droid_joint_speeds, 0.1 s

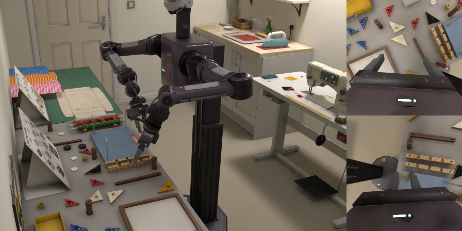R joints 83 28 -105 123 -51 -9 -107, 285 54 146, -12 44 -89, 96 27 0, 29. L joints 76 100 -83 122 -58 1 -98, 414 379 214, 37 -21 -91, -50 -87 0, 110. Torso joints 800. Base. Camera 818 1696 997, -36 -84 -41, -92 39 1

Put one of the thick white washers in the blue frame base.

[-0.13, -0.01, -0.11, -0.09, 0.11, -0.11, -0.16, 1.00, 0.00, 0.00, 0.00, 0.00, 0.00, 0.00, 0.00, 0.00, -0.001, 0.000, 0.000, 0.00]
